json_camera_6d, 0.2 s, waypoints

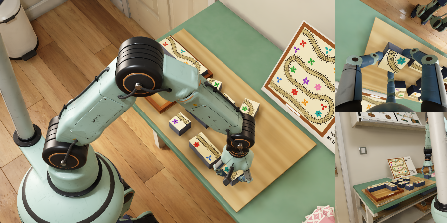R 210 185 1342, 7 53 85, -58 -67 47, 53, tips 0 -29 145, 34 18 146, -32 17 146. Base. Camera 1345, -7 -53 -85
{"arm": {"position": [0.210, 0.185, 1.342], "rotation": [-0.811, 0.524, -0.262, -0.582, -0.667, 0.465], "gripper": 0.053, "thumb": [0.000, -0.029, 0.145], "index": [0.034, 0.018, 0.146], "middle": [-0.032, 0.017, 0.146]}, "base": [0.000, 0.000, 0.000]}

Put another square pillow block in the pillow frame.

{"arm": {"position": [0.200, 0.164, 1.331], "rotation": [-0.840, 0.490, -0.235, -0.539, -0.698, 0.472], "gripper": 0.038, "thumb": [0.000, -0.023, 0.143], "index": [0.010, 0.013, 0.139], "middle": [-0.010, 0.012, 0.139]}, "base": [0.000, 0.000, 0.000]}
